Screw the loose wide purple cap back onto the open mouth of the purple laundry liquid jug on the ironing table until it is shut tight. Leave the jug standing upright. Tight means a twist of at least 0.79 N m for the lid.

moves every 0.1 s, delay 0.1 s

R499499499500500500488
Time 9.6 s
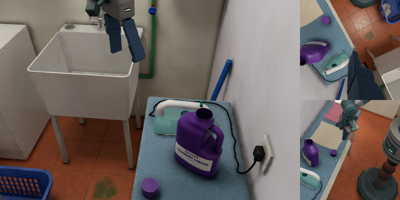C540 R477592408499600500437500578090e407484358

R500502495500498500500
R502508489500495499500
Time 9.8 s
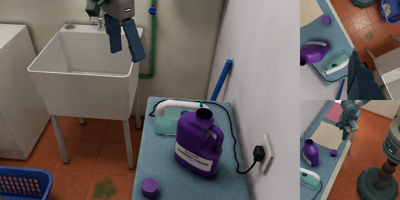C540 R477592407499600500436500577078e407484358

R504517480500490499500
R507525472500485500500
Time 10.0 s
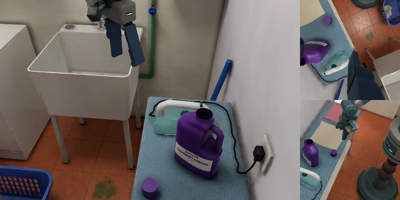C540 R478596404500600500431500572078e408484357

R509531466500482500500
R509535463500481500500
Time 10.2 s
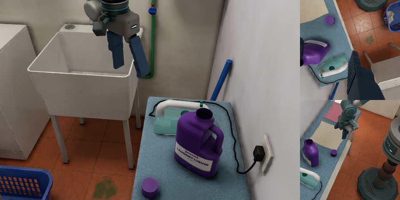C540 R480603396500600500422500562078e411485356

R508538463500480499500
R509539465500480499500
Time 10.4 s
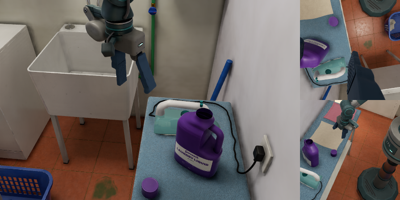C540 R482611388500600500413500549078e415487354

R508540467500480499500
R508541468499480499500
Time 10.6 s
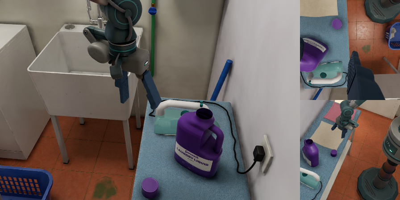C540 R484620381500600501407499536078e420490352

R507543470499480499500
R506544472500480500500
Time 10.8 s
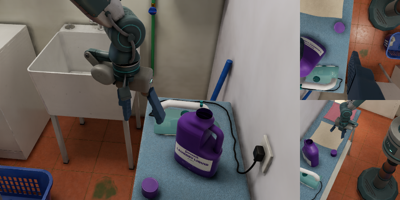C540 R486630374500600500402500521078e426494351

R505545475500480500500
R505547477499480499500
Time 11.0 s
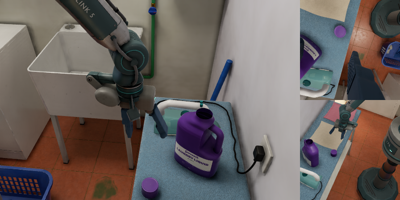C540 R488640369499600501400499506078e433500350

R504549480499480499500
R503549484500480499500
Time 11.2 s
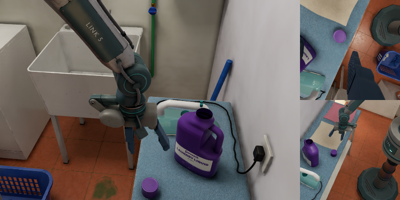C540 R489651364499600500400499490078e439506349

R503548488500480499500
R501546491500481499500
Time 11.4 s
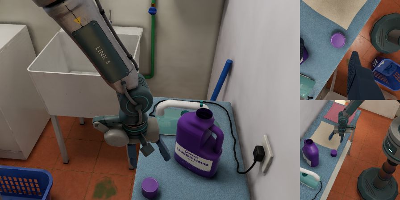C540 R490659362499600500402499479078e442510349

R500538495500485499500
R499528498500489499500
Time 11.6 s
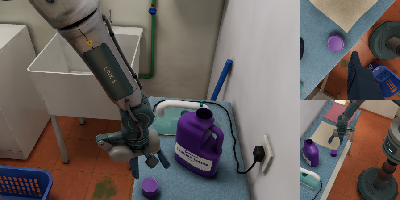C540 R490670360499600500406499466078e447518349

R499515500500494499500
R498505500500498499500
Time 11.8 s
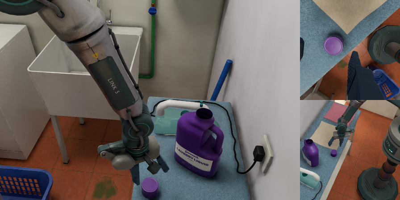C540 R490675360499600500409499459078e450523349

hold
hold
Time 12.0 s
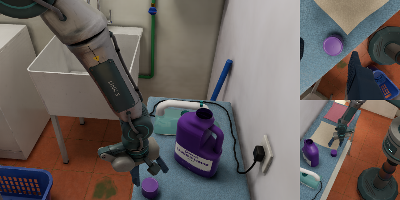C540 R490676360500600500409500458078e451524350

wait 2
R499498500
R498497500
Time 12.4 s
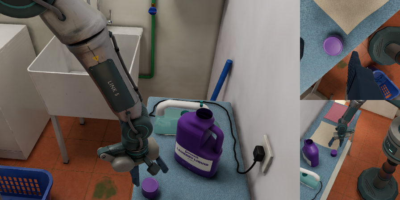C540 R490676360500600500409500459078e451524350

hold
hold
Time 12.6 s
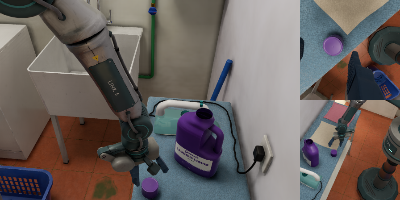C540 R490675360500600500409500459078e451524350

R499500501
R500508505
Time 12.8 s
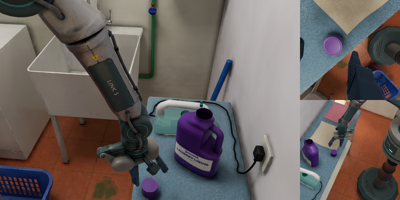C540 R490675360500600500409500459078e451524350

R501518509
R501529510
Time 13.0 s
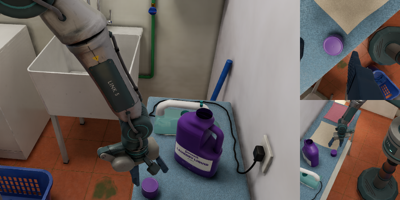C540 R490677361500600500409500459078e451525350

R501535508
R500536505
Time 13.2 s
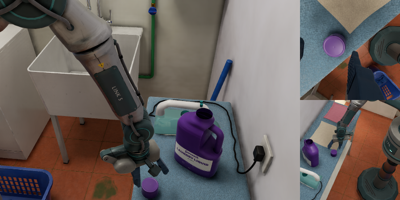C540 R491685363499600500409500459078e455535353

R500532503500500499500
R500525501
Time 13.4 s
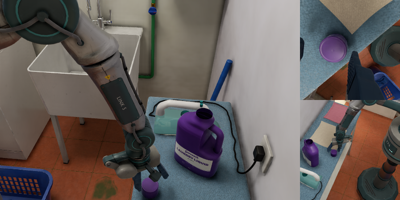C540 R491693364499600500409499459078e457542354

R501517501500500499460
R502508501500500499460
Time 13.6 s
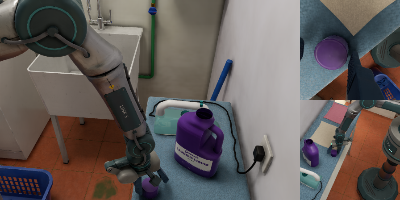C540 R491699365500600500409500459078e458546355

R501501501500500500460
R500499501500500500460
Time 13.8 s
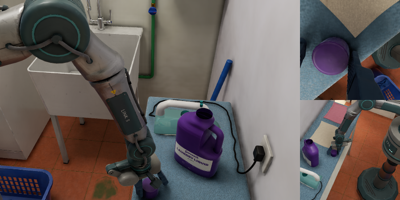C540 R492700365500600500409500459059e458546355

R499499500500500499490
R499498500500500499490
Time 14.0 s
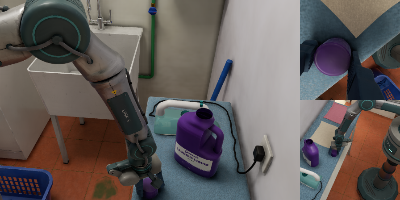C540 R492700365500600500409500459058e458547355

R499498500500500500490
hold
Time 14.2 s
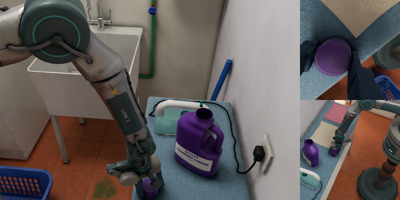C540 R492700365500600500409500459058e458546355

hold
hold
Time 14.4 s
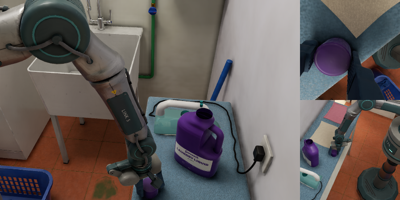C540 R492700365500600500409500459058e458547355

R498490500500499500500
R499479500500497500500
